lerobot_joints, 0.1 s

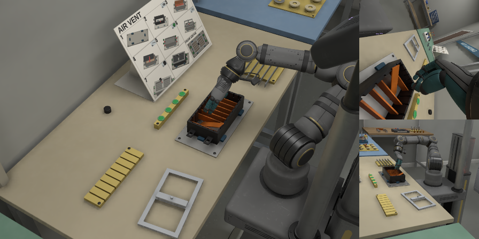R joints 116 67 110 126 -19 64 -90, 349 -46 966, 36 12 -93, 0 99 13, 6, tips 13 31 104, 20 50 105, 5 49 105. Torso joints 473. Base. Camera -81 847 1922, 37 -60 -71, -86 -51 -2
{"j1.pos": 115.6, "j2.pos": 67.4, "j3.pos": 110.0, "j4.pos": 126.3, "j5.pos": -19.0, "j6.pos": 64.0, "j7.pos": -89.8, "grip.pos": 8, "thumb_x.pos": 13.0, "thumb_y.pos": 30.6, "thumb_z.pos": 104.1, "index_x.pos": 19.8, "index_y.pos": 50.0, "index_z.pos": 105.0, "middle_x.pos": 5.3, "middle_y.pos": 49.3, "middle_z.pos": 105.1, "t1.pos": 472.7, "forward.pos": 0.0, "left.pos": 0.0, "turn_left.pos": 0.0}

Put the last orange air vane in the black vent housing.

{"j1.pos": 112.7, "j2.pos": 62.8, "j3.pos": 110.6, "j4.pos": 122.6, "j5.pos": -17.4, "j6.pos": 68.8, "j7.pos": -86.0, "grip.pos": 16, "thumb_x.pos": 13.1, "thumb_y.pos": 26.7, "thumb_z.pos": 104.8, "index_x.pos": 19.9, "index_y.pos": 52.2, "index_z.pos": 105.9, "middle_x.pos": 5.3, "middle_y.pos": 51.9, "middle_z.pos": 105.8, "t1.pos": 472.6, "forward.pos": 0.0, "left.pos": 0.0, "turn_left.pos": 0.0}
